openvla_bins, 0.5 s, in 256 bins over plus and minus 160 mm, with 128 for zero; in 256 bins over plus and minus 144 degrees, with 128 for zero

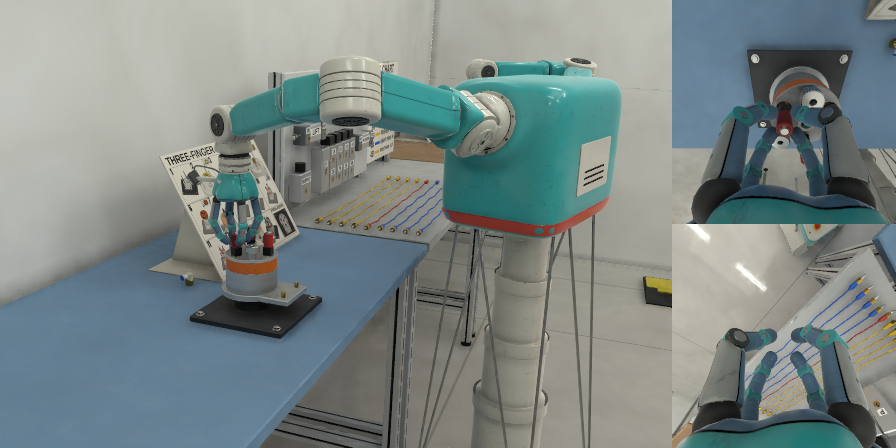R 395 -212 1993, -3 96 27, -91 -13 38, 26, tips 0 -20 123, 20 0 123, 0 20 123, -20 0 123. L -188 25 1326, -2 97 26, -41 -25 88, 24, tips 0 19 123, 18 0 123, 0 -18 123, -19 0 123. Base. Camera 536, 3 -96 -26

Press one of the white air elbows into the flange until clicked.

128 128 128 128 128 128 54 128 128 128 128 128 128 128 128 128 128 128 128 128 123 127 128 128 128 58 128 128 128 128 128 128 128 128 128 127 128 128 128 128 128
